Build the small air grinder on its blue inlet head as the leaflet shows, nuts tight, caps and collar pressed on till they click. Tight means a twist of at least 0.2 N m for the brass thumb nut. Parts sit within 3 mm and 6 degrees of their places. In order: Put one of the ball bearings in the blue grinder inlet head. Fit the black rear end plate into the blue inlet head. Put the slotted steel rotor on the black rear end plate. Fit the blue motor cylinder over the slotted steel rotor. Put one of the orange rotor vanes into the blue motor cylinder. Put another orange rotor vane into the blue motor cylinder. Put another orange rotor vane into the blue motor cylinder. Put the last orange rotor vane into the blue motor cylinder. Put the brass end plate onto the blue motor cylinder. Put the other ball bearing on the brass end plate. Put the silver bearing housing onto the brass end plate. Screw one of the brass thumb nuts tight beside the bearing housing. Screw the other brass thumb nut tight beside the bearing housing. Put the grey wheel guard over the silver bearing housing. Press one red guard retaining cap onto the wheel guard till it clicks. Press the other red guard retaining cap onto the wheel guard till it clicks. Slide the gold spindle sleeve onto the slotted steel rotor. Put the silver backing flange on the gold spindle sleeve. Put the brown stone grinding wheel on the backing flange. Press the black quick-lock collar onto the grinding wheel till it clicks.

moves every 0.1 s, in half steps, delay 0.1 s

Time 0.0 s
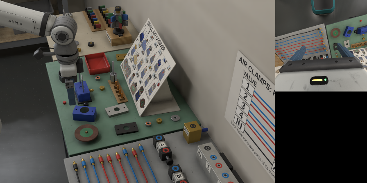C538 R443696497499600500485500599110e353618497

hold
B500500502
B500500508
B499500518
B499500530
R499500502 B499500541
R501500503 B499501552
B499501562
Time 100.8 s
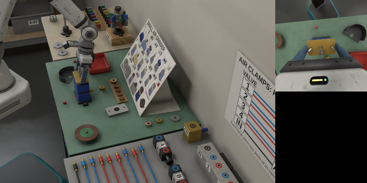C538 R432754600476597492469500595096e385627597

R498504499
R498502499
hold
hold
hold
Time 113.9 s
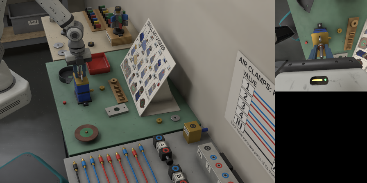C538 R433753600501600500595499531025e374622595

hold
R500502500500500500515
R500502500500500500508
hold
hold
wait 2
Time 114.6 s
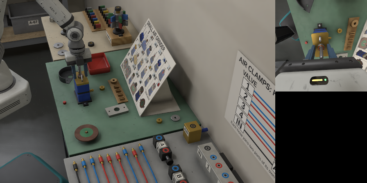C538 R433754600501600500595500531040e374623595

hold
hold
hold
hold
R498488499
R498472499
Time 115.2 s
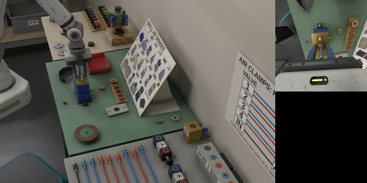C538 R433753600500600500595500531033e374623595

R500448500
R500426500
R504408497501496503500
R509404491501488503540
R528420481500468500540
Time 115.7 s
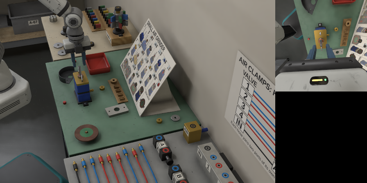C538 R433735600500600500594500534033e362619593

R545446472500450500540
R556490466499438502500
R561530462497432501500
R562558460498432499500
R559570461498432499500
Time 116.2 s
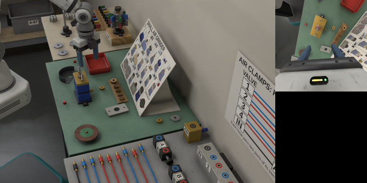C538 R447730592500600500565500576075e367620592

R559576461498432499500
R561578462500434500500
R560578464500434500500
R558578463498434499500
R558578463498434499500
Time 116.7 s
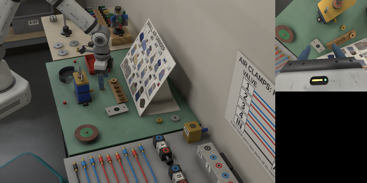C538 R463751582499600500508500600075e390630587

R555578464499436497500
R545578470499448497500
R534570479498462499500
R519554490498480499500
R506534497
